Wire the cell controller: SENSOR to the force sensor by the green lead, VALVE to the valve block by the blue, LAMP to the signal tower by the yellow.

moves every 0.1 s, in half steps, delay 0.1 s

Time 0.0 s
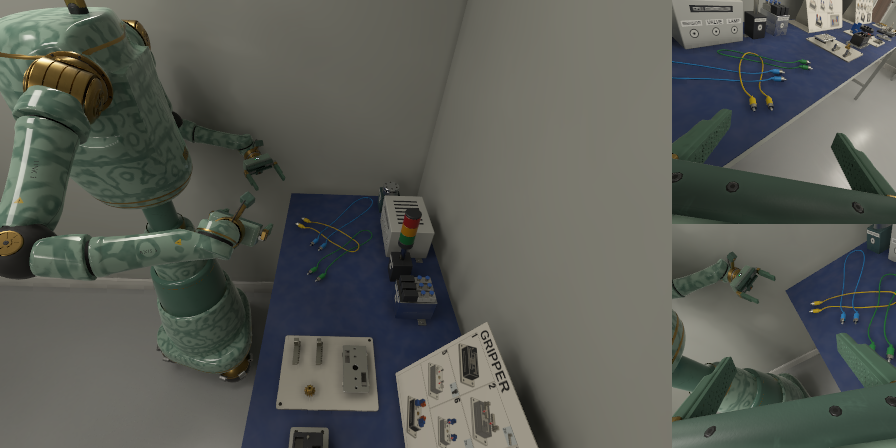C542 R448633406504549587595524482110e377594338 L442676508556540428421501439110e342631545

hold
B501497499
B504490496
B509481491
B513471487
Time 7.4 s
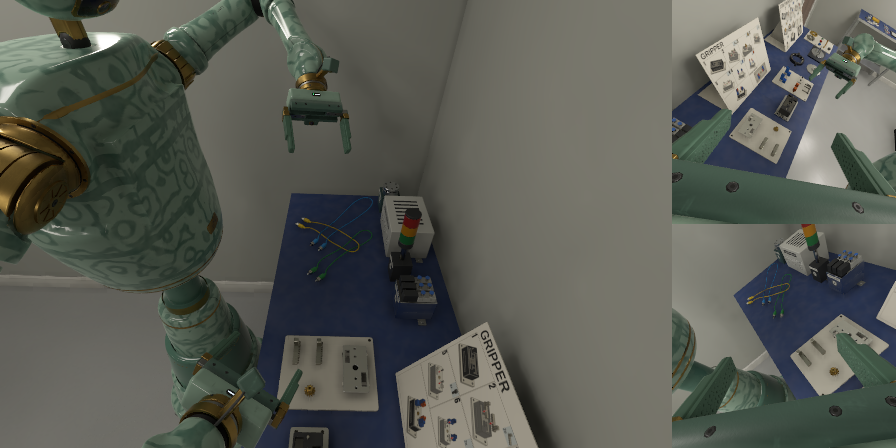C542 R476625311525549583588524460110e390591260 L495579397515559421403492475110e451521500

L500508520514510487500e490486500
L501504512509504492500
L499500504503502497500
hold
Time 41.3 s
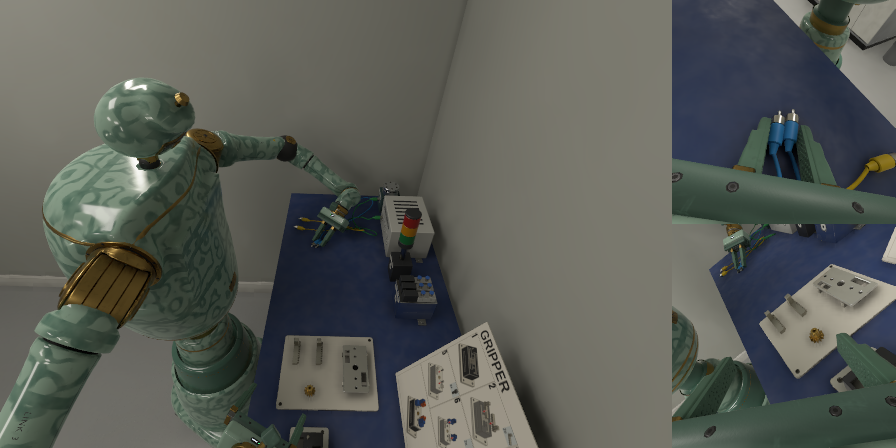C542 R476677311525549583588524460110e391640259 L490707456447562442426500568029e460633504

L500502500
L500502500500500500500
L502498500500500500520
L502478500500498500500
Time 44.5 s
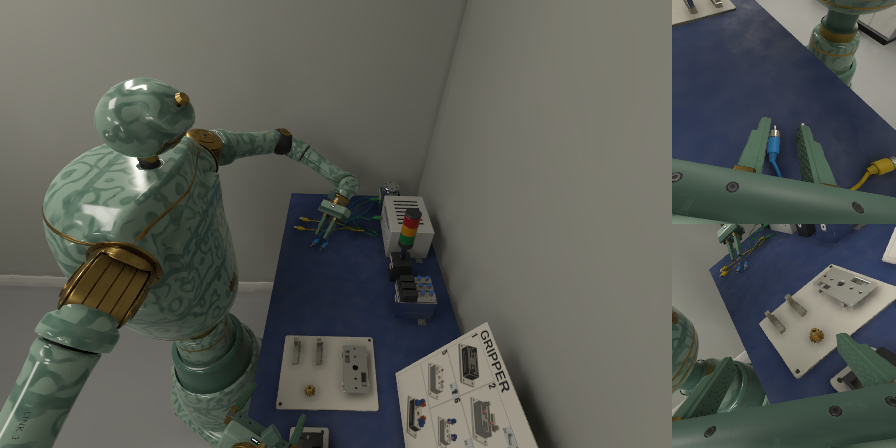C542 R476677311525549583588524460110e391640259 L493697454457560433427520565029e456630509

L500518492481502479500
L499520496489500488500
L498520500
L493516506
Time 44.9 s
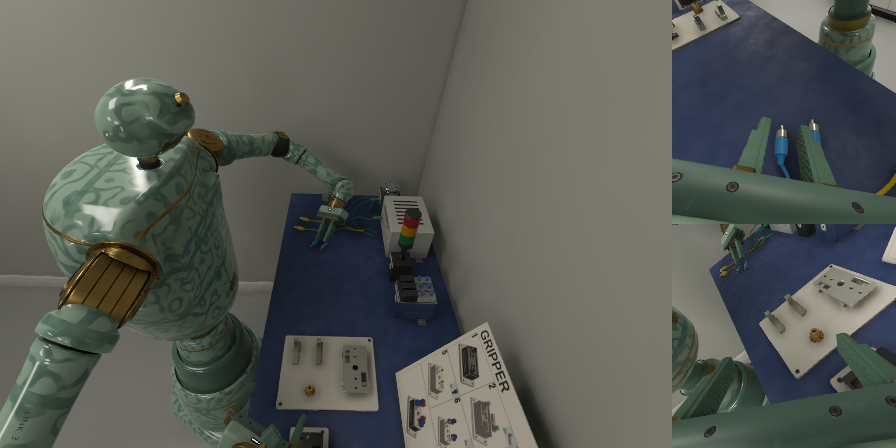C542 R476677311525549583588524460110e391640259 L493701453463558427431535563029e453633510

L488512511
L486510513
L486512513502500502500
L491512508510500510500
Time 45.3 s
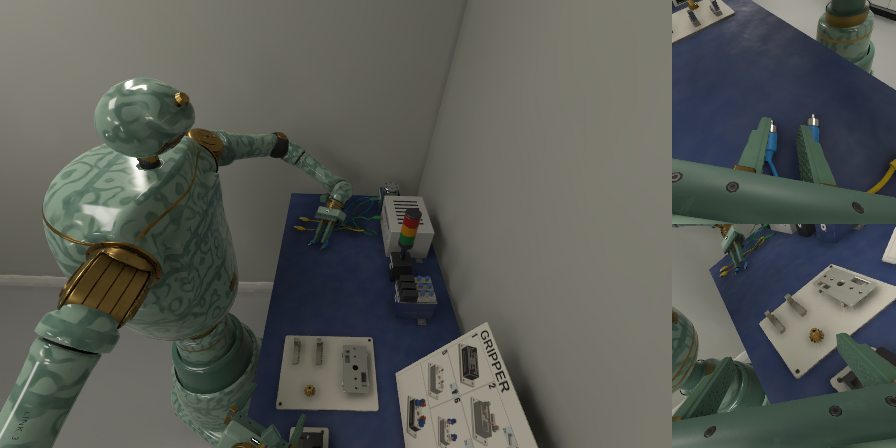C542 R476677311525549583588524460110e391640259 L491703455463558427431535563028e451634511

L497514503518500519500
L503512497524500526500
L507510494526500527500
L505518495524502526500
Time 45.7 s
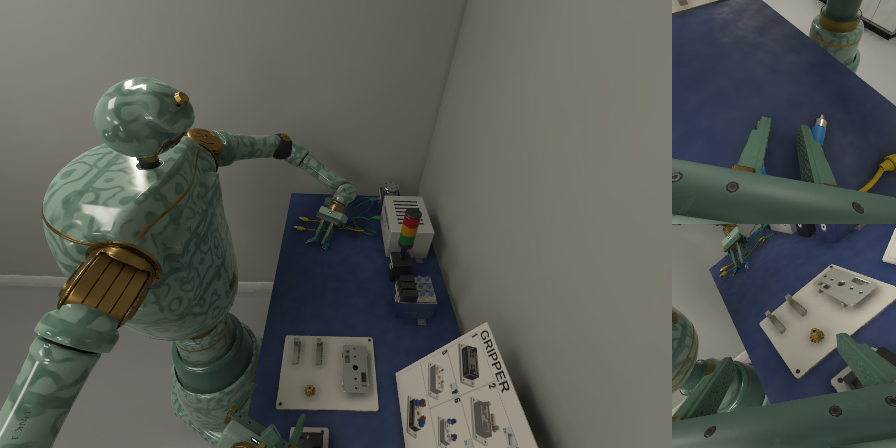C542 R476677311525549583588524460110e391640259 L491704455453561436426514566029e457634506

L503524495521502520500
L500526498517502511500
L502502502497500496500
L499502504
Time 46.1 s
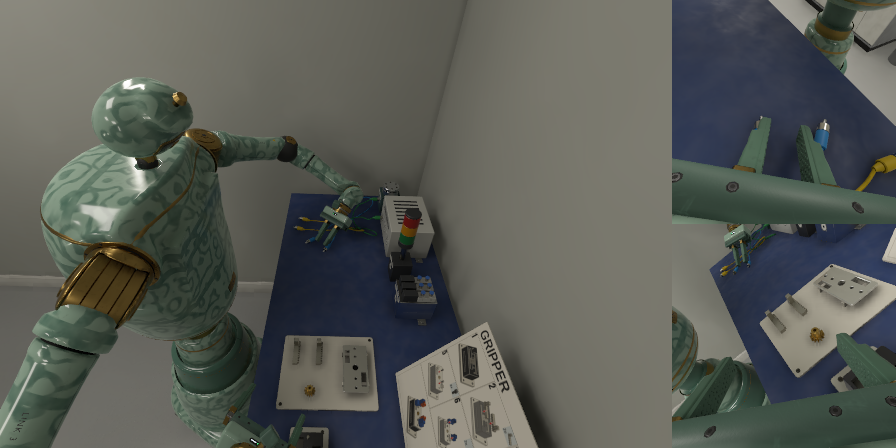C542 R476677311525549583588524460110e391640259 L493704454448560439426504567029e461633502

hold
hold
hold
hold
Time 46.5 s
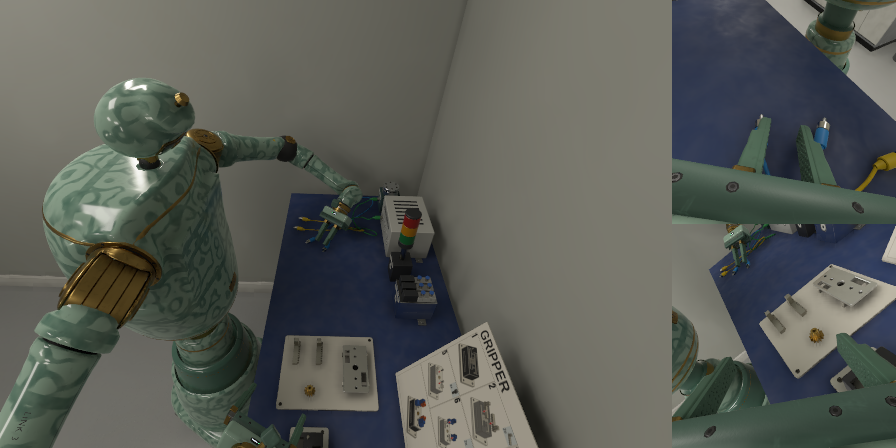C542 R476677311525549583588524460110e391640259 L493704454450560437426507567029e460634504

hold
L501482504500500500520
L503464505
L506452507
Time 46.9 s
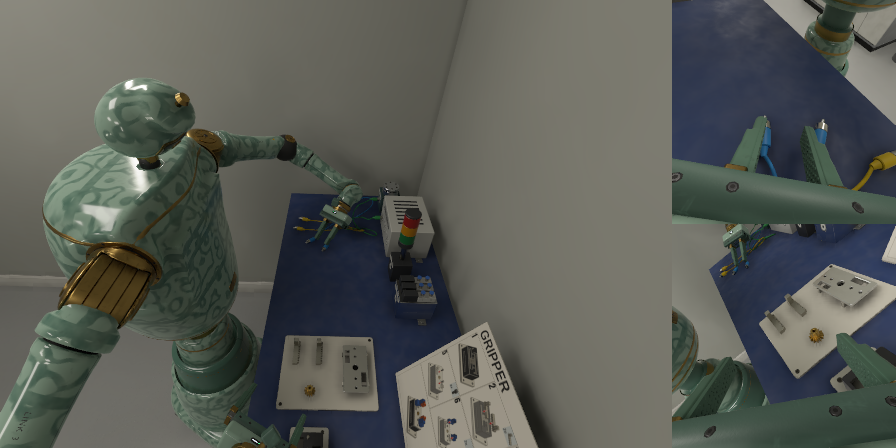C542 R476677311525549583588524460110e391640259 L493701455450560437426507567049e460633504

L506456507
L503472503
hold
hold
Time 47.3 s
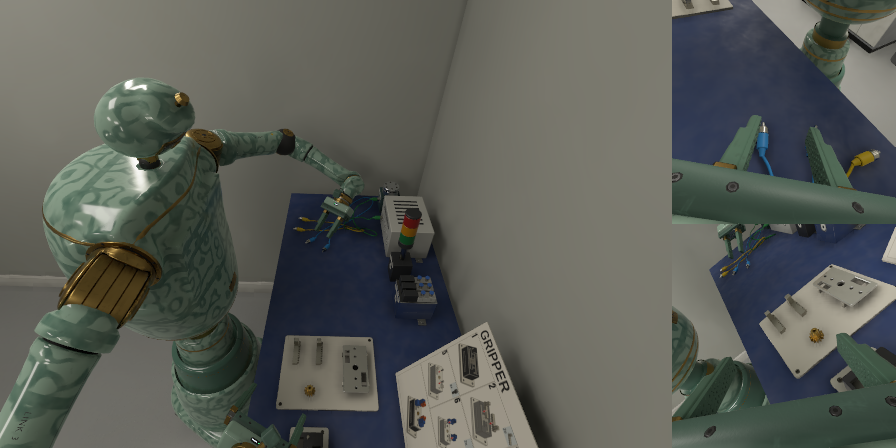C542 R476677311525549583588524460110e391640259 L494694456450560438426507567049e459629507

hold
hold
hold
L500502500502498500480
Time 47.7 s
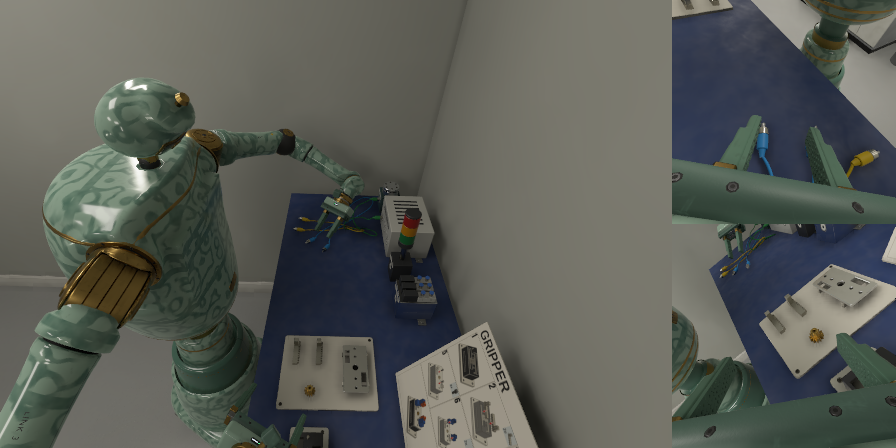C542 R476677311525549583588524460110e391640259 L494694456450560438426507567049e459629507

L506516491505490503500
L512532481507482505500
L517546476507480505500
L516552478509480504500
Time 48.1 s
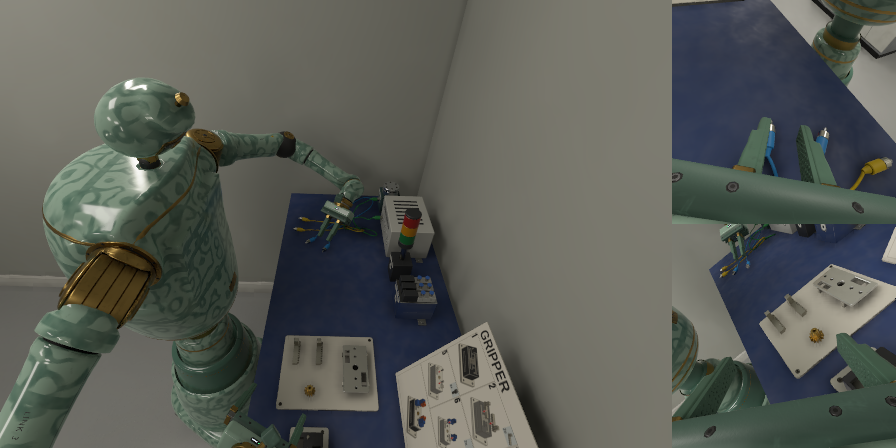C542 R476677311525549583588524460110e391640259 L496700452454561435419502559029e460632505

L507544484507486503500
L501530494
L498516498
hold
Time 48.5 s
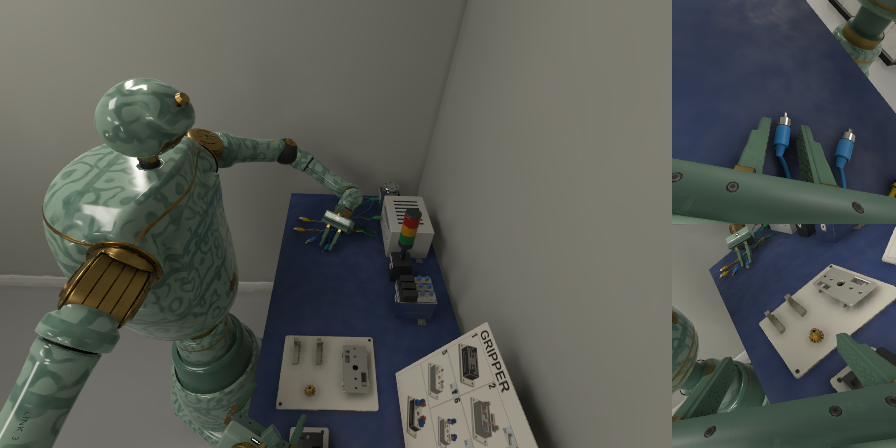C542 R476677311525549583588524460110e391640259 L497707450457562434416499554029e460636502

hold
L500506500500500500471
hold
hold
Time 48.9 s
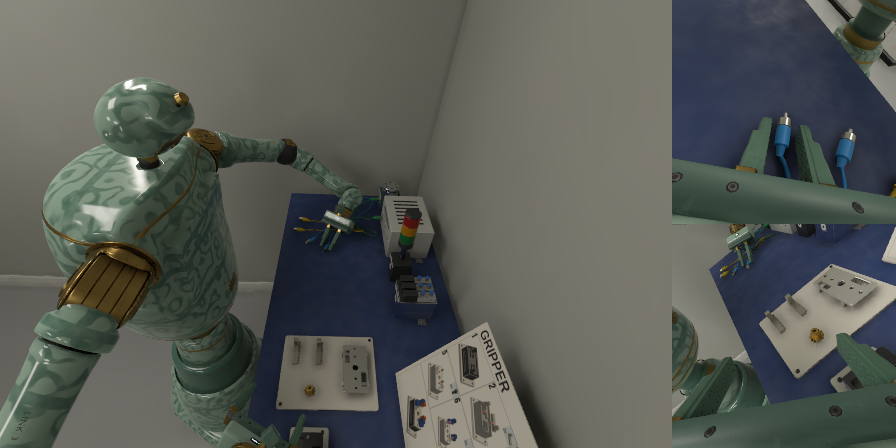C542 R476677311525549583588524460110e391640259 L498707450458562434416500554015e460636502

hold
L496502501
L496486501
L498466500
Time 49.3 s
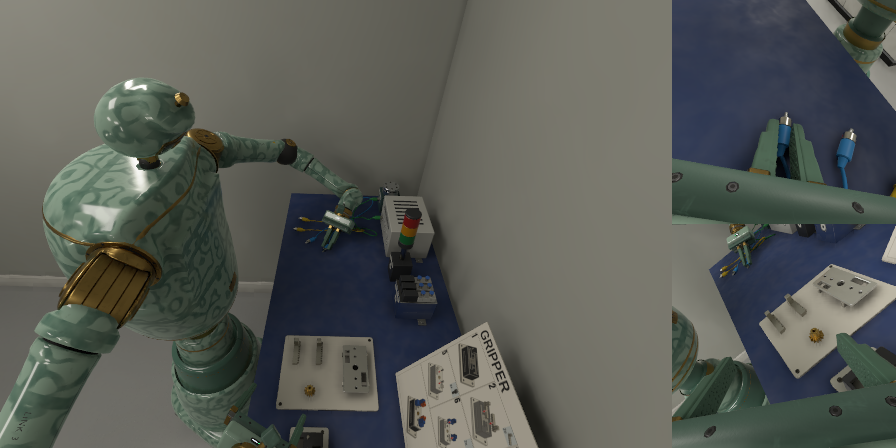C542 R476677311525549583588524460110e391640259 L497707450458562434416500554013e460636502

L502446502500496500500
L506440501498488500500
L515456501494478499500
L519478502492470500500
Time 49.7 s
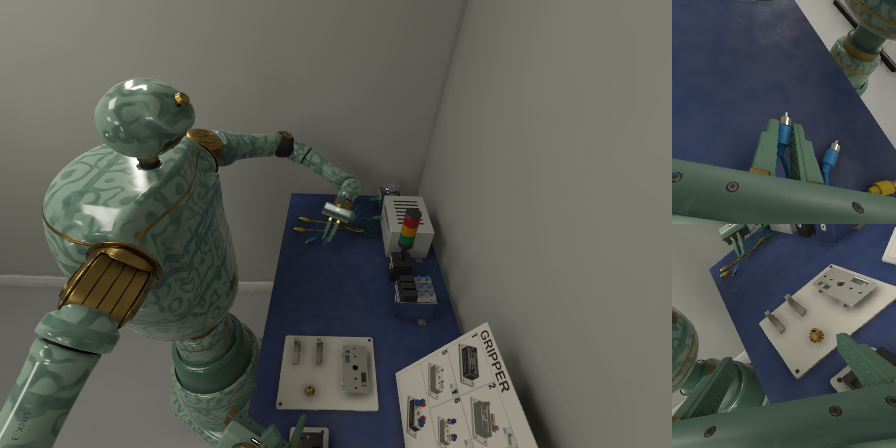C542 R476677311525549583588524460110e391640259 L499695450464561430411501546013e456631508

L521492502492466500500
L521496504491464498500
L523496503491462498500
L524496505491462498500
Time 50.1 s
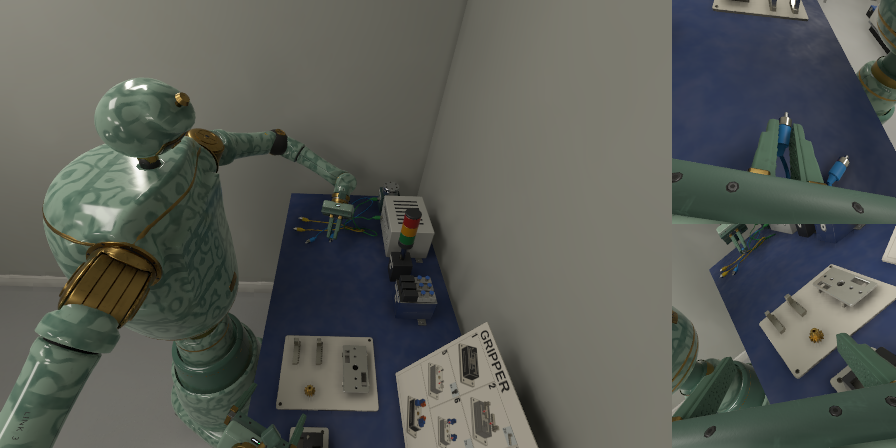C542 R476677311525549583588524460110e391640259 L504694451485557419402503521013e449632513

L524496505492462500500
L522496506492462500500
L522496506491464498500e471494516
L524496507491464498500
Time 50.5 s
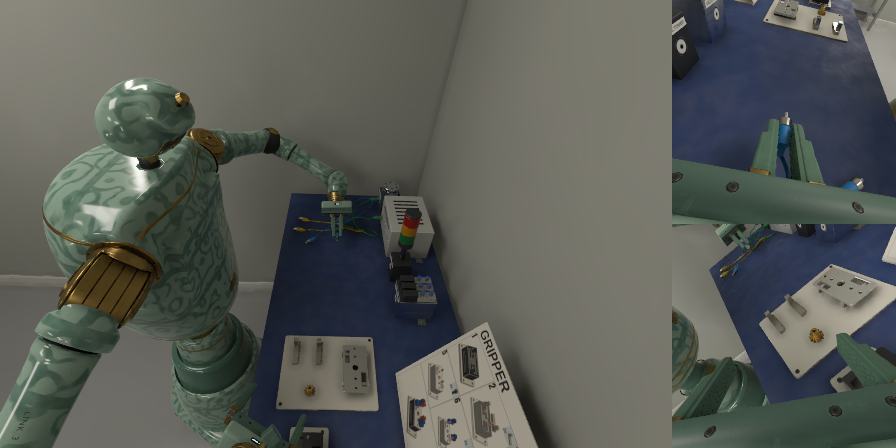C542 R476677311525549583588524460110e391640259 L509693452508552415400504493013e442632517

L524496507491464498500
L522496508491462498500
L522496510494462499500
L522496510494464499500
